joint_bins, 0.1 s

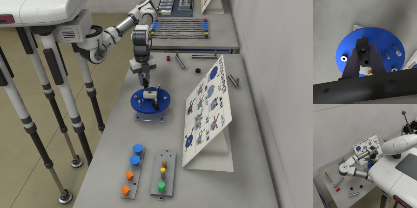R joints -46 106 71 140 65 89 -29, 495 -137 137, 0 0 -100, 92 40 0, 20. Torso joints 606. Base. Camera 608 -1133 820, -5 77 -63, 100 2 -5

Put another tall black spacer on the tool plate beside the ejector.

128 128 129 128 129 127 128 0 128 128 128 128
